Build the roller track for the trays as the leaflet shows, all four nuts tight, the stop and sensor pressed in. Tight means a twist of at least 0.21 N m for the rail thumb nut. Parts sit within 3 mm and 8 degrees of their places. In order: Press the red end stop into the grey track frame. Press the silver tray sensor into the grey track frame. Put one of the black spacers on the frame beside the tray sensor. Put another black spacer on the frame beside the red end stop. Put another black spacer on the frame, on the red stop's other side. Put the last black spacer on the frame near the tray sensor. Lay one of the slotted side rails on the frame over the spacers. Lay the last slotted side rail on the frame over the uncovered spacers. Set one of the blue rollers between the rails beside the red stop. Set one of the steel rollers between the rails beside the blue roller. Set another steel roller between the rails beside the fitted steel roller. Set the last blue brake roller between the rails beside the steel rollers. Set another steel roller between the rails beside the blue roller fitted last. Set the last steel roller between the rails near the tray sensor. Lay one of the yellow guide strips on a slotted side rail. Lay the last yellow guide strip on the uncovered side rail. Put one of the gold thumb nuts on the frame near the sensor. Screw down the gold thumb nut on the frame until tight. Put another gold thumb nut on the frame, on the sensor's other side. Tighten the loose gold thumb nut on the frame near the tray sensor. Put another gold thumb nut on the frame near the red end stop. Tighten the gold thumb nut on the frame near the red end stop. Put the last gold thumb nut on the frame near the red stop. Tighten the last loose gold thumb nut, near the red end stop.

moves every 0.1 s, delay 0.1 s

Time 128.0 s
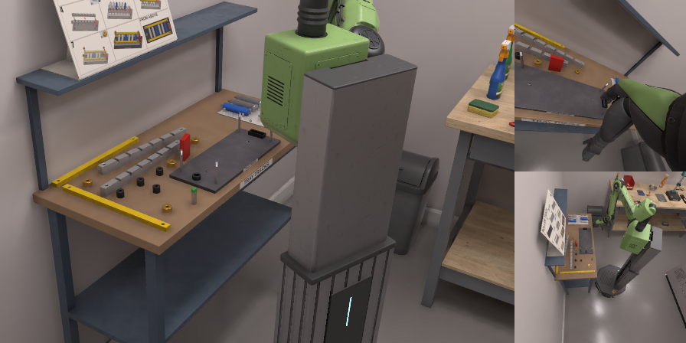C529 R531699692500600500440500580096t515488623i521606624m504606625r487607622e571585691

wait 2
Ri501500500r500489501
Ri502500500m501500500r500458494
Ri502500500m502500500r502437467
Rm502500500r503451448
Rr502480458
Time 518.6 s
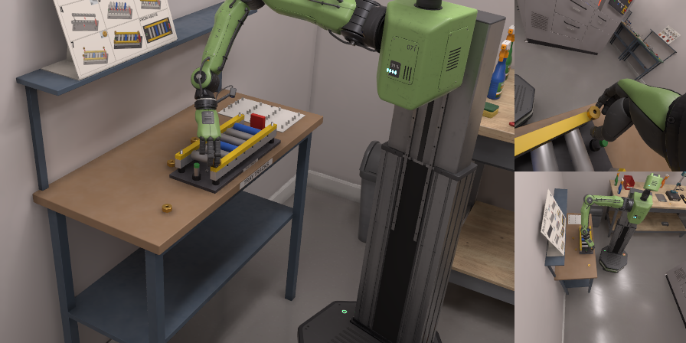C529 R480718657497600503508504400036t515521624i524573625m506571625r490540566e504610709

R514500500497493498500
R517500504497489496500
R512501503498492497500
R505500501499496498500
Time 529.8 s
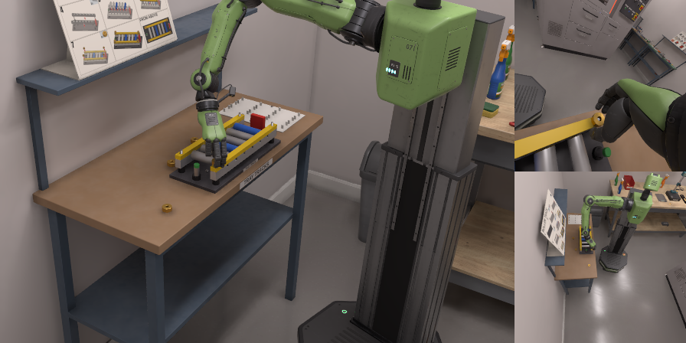C529 R486718656498600504536504407038t515520624i524573626m507574625r490540566e502608703

R502501497501479505500t500504500i500494500m500495500
R501500498500490502500
R501500500t500504500i500494500m500495500
R501500501500500500500t500503500i500494500m500495500
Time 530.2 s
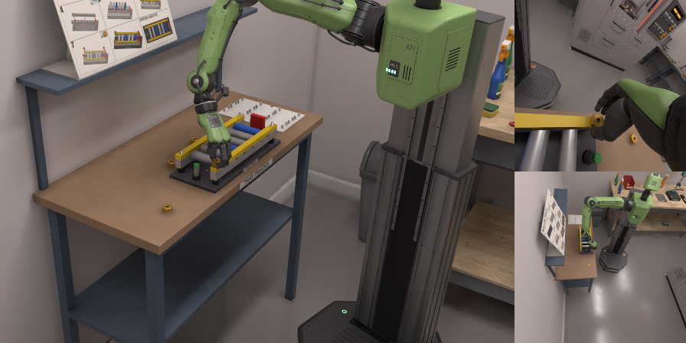C529 R487719656493600504553507415029t515523624i524567626m507569625r490540566e500606698

Rt500499500i500494500m500495500
Ri500494500m500495500
Ri500494500m500495500
Ri500499499m500495500
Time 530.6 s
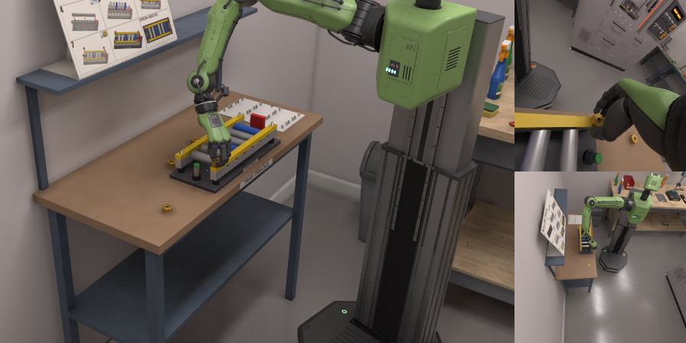C529 R487719656493600504553507415024t515523624i524561626m507563626r490540566e500606698

Rt500501500i500498499m500499500
Rt501514497i498492497m499494497r500500499
Rt502523494i498487496m499490495r500500497
Rt502520494
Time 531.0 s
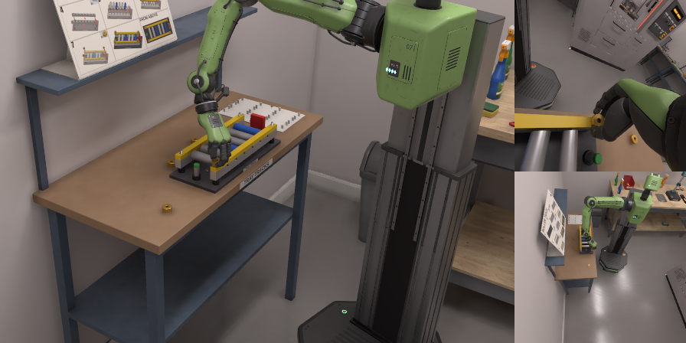C529 R487719656493600504553507415020t515525624i524559625m506562625r490540564e500607698

R499500500500503500500t502523493i497487495m500489494r500500497
R499500500499509499500t502526492i497486495m500487494r500500497
R499500500498513499500t502528490i497484494m499486493
R499500500498515499500t504532488i497483493m499484492r500500497
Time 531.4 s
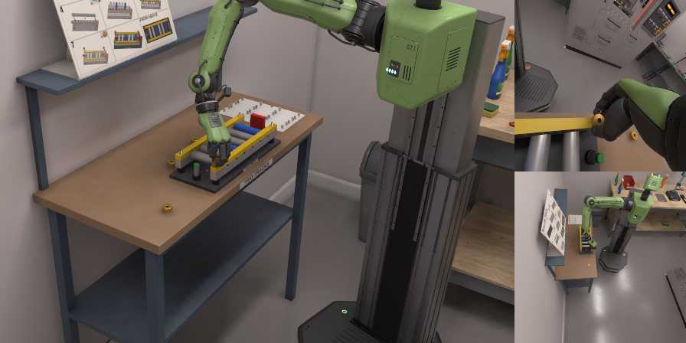C529 R487719656495600503543505410018t514526624i525558625m507562625r490540561e501607701

R499501500498515498500t506536485i495482492m499482491
R499501500498515498500t507537484m499481490r500501497
R499501499498515497500m497480490
R498501500498514497500t510537484r500501498
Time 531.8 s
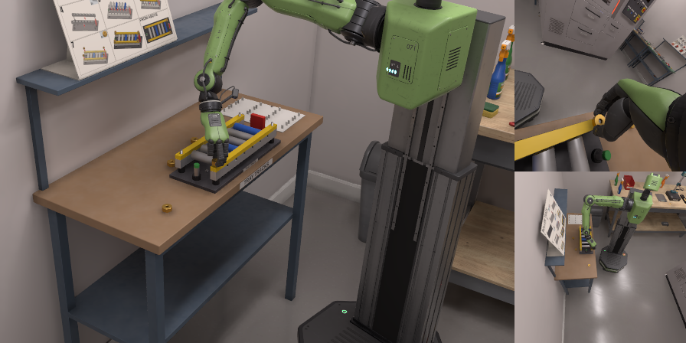C529 R487719656498600501522502403018t510526623i522558625m509562625r490541557e504610708

R497501500498514497500
R496501499498515496500
R495501499498515495500t514537484r500502499
R496501500499514495500
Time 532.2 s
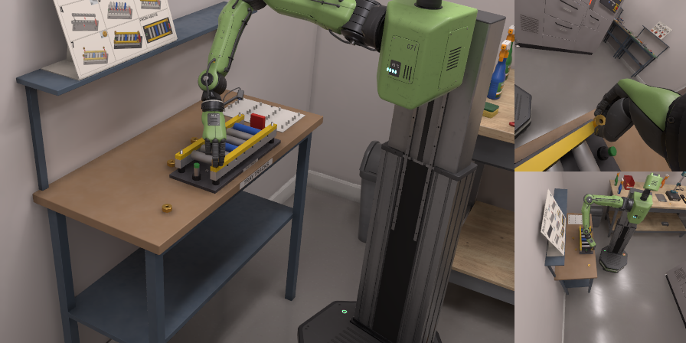C529 R487719655505600498502498400017t507527623i521557625m505562625r490542556e506613714

R496501500499514495500
R496501500499514494500
R495501500499514493500t518537484i499482492
R495500500499515493500
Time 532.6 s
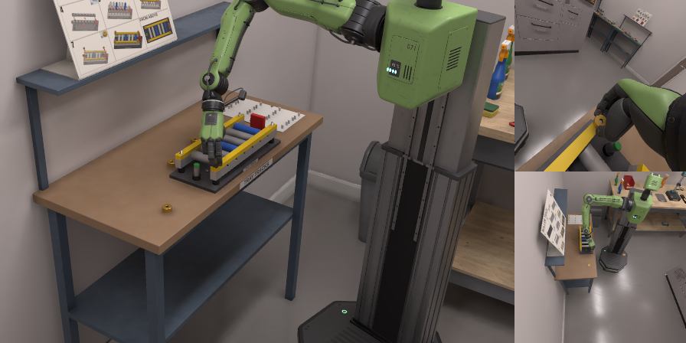C529 R487719655513599495483497402016t506527623i523556625m505562625r490544555e508615717

R496500500499512494500
R499500499
Rt519535485i492482491
hold
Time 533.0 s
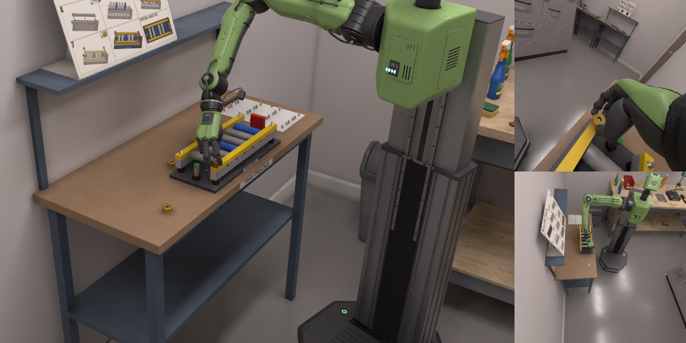C529 R486719656517598492473497404014t508529622i529555625m505562625r490544555e509615718

hold
Rt510519495i493490496m500490496
Rt499500500i499500500m500501500
Rt499499500i499502500m500502500
